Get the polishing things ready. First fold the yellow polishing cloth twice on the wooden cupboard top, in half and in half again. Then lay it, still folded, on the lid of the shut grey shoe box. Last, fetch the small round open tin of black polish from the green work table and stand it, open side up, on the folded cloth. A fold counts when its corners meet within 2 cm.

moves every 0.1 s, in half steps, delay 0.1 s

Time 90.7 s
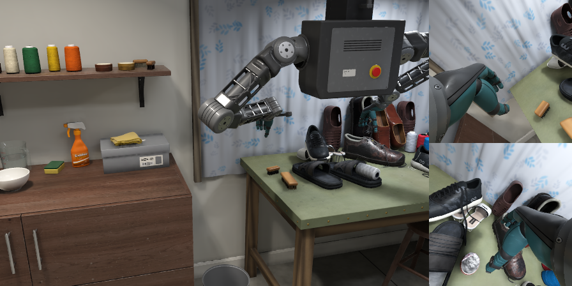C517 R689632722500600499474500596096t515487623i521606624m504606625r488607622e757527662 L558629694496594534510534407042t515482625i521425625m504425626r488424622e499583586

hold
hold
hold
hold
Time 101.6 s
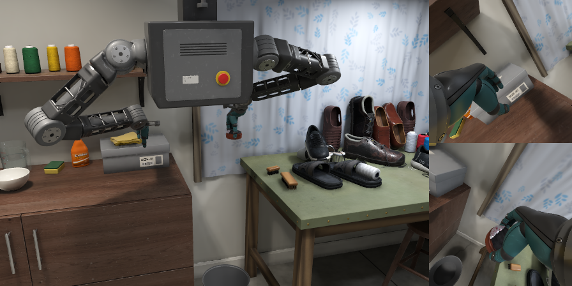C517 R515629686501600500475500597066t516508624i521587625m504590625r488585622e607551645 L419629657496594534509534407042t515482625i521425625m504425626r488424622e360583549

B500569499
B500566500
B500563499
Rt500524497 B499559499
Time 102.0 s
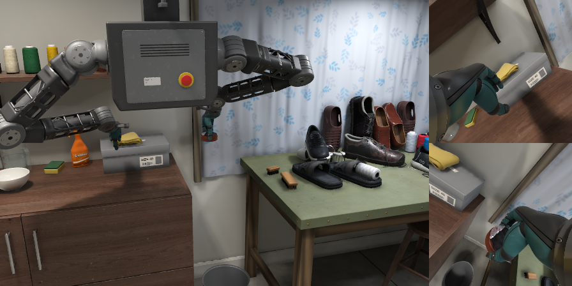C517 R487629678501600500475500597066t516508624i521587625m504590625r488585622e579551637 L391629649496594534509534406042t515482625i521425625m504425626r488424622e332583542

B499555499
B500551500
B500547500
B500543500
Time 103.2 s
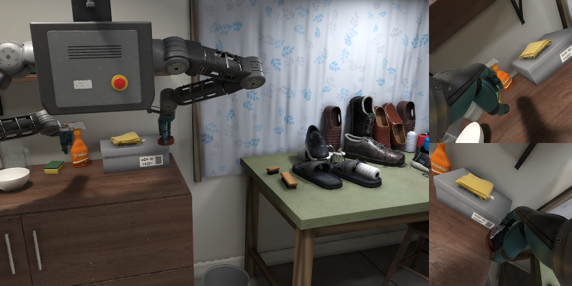C517 R441629666501600500475500597066t515508624i521587625m504590625r488585622e533552625 L345629637497594534508534406042t515482625i521425625m504425626r488424622e286583530

hold
R473498521
R442496540
R420494553
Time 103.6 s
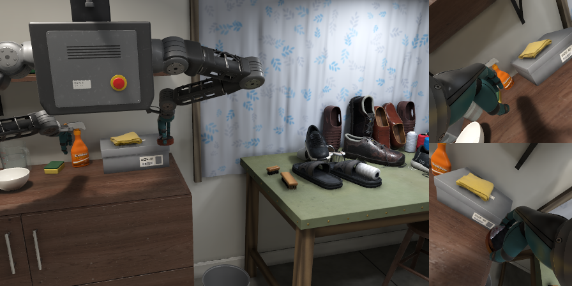C517 R440629667501600500475500597066t515507624i521587625m504590625r488585622e531553626 L345629637497594534508534406042t515482625i521425625m504425626r488424622e285583530

R419494556
R418496557
R415494561e423532559
R414496559e419524556
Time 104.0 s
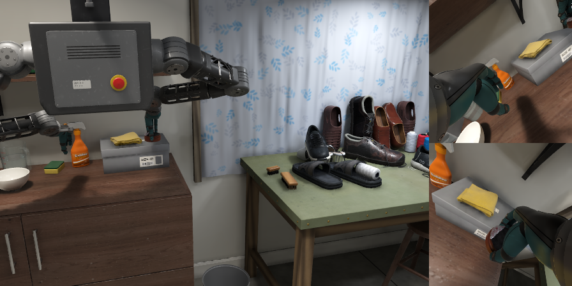C517 R423628679501600500475501597066t515507624i521587625m504590625r488585622e518563638 L345629637497594534508534406042t515482625i521425625m504425626r488424622e286583530

R414496559
R416496558
R417494560
R417496560
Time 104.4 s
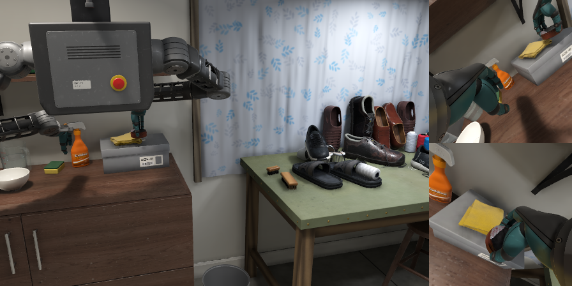C517 R405627691501600500475501597066t515507624i521587625m504590625r488585622e500567649 L345629637496594534508534406042t515482625i521425625m504425626r488424622e285583530

R421502555
R447520536e442506515
R477536516
R498536504
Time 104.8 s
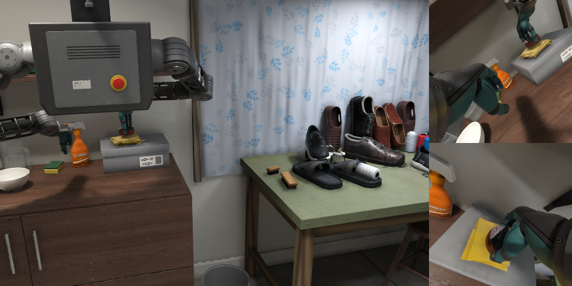C517 R389628702501600499475501597066t515507624i521587625m504590625r488585622e484570654 L344629637496594534508534406042t515482625i521425625m504425626r488424622e285583530

R502528499
R500514500t501524498m500493500
hold
hold
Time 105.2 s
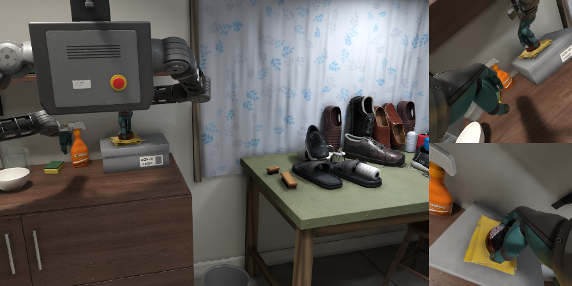C517 R389634702501600500475500597066t515507624i521587625m504590625r488585622e482572654 L345629637497594534508534406042t515482625i521425625m504425626r488424622e286583530

R500500500
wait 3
Rt501521498i500489499m500495499
Rt500509500i500495500m500498500r500499500
Rt500499500i500501500m500501500r500501500
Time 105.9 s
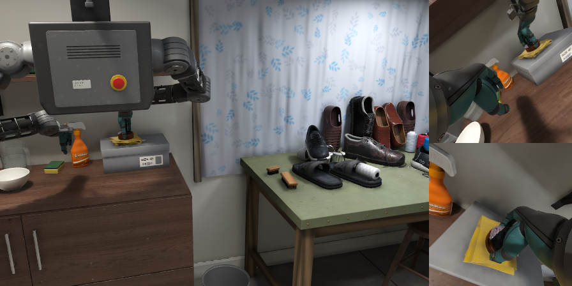C517 R388634703501600500475500597066t515507624i521587625m504590625r488585622e482572654 L345629637497594534508534406042t515482625i521425625m504425626r488424622e285583530

Rt500497500i500503500m500503500r500503500
Rt500496500i500505500m500505500r500505500
Rt500487499i500510500m500512500r500513500
Rt500489500i500510500m500507500r500512500
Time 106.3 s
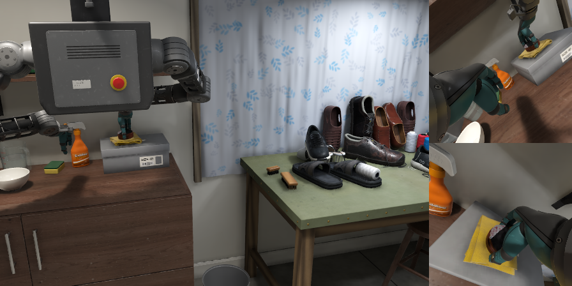C517 R389634702501600500475500597073t515504624i521590625m504593625r488588622e482572654 L345629637497594534508534406042t515482625i521425625m504425626r488424622e285583530

Rt500493500r500509500
hold
Rt500501500
hold
R502490499503500501500
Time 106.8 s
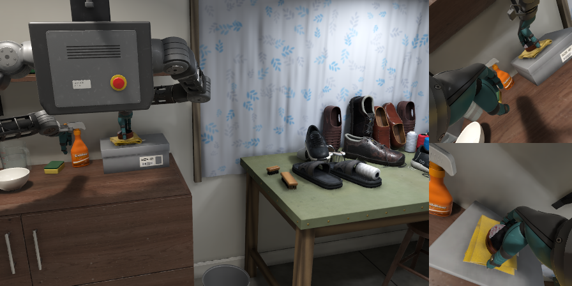C517 R389634702501600500475500597092t515493624i521600625m504600625r487601622e482572654 L345629637497594534508534406042t515482625i521425625m504425626r488424622e285583530

R501478497508500502500
R501468497511500503500
R501464497512500505500
R505468485512500505500
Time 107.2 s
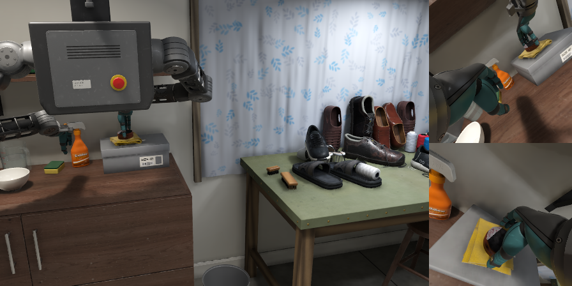C517 R389629702499600506475494597091t515494624i521600625m504600625r487601622e484571654 L345629637497594534508534406042t515482625i521425625m504425626r488424622e285583530

R509478467512500505500
R513488451513500502500
R516492440513500502500e529504486
R525494432511500503500e537502483
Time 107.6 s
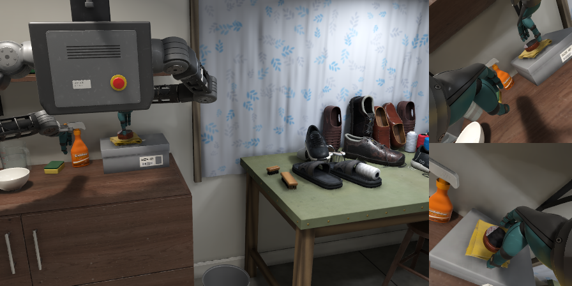C517 R391625695496599515475485596091t515494624i521600625m504600625r487601622e489572652 L345629637497594534508534406042t515482625i521425625m504425626r488424622e285583530

R536496426508500502500e545504478
R548498424e549504474
R555498427e555498471
R558498429e556492470
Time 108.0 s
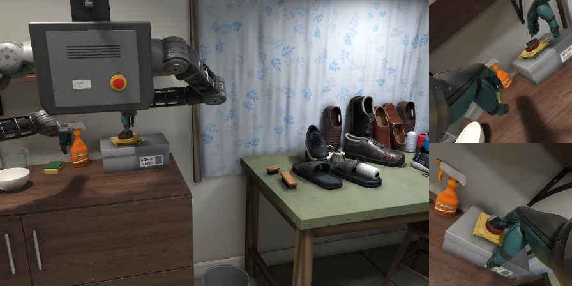C517 R399623680495598520476479595091t515494624i521600625m504600625r487601622e498572647 L345629637497594534508534406042t515482625i521425625m504425626r488424622e285583530

R558500429e555492468
R559500426e556490465
R559500426e555488463
R542498448500500500500e538490473
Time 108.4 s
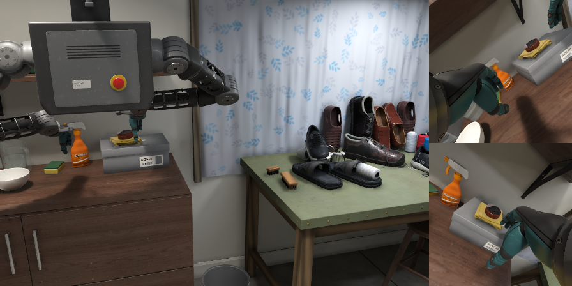C517 R411623664495598520476479595091t515494624i521600625m504600625r487601622e510571640 L345629637497594534508534406042t515482625i521425625m504425626r488424622e285583530

hold
hold
hold
R500500500
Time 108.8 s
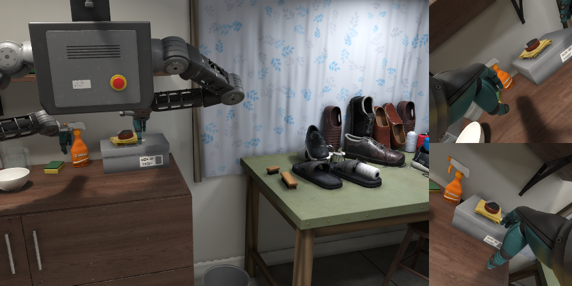C517 R415623660495598520476479595091t515494624i521600625m504600625r487601622e515569637 L345629637497594534508534406042t515482625i521425625m504425626r488424622e285583530

hold
hold
hold
hold
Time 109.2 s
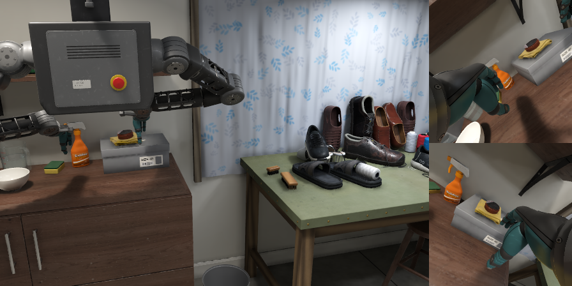C517 R415623660495598520476479595091t515494624i521600625m504600625r487601622e515569637 L345629637497594534508534406042t515482625i521425625m504425626r488424622e285583530

hold
hold
hold
hold
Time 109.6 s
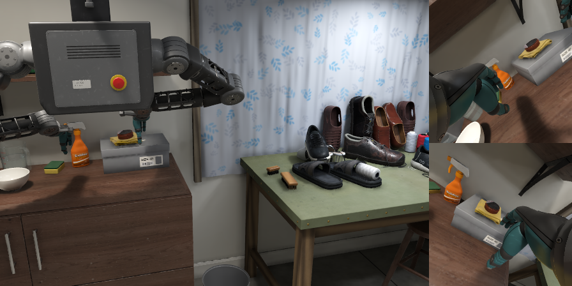C517 R415623660495598520476479595091t515494624i521600625m504600625r487601622e515569637 L345629637497594534508534406042t515482625i521425625m504425626r488424622e285583530

done
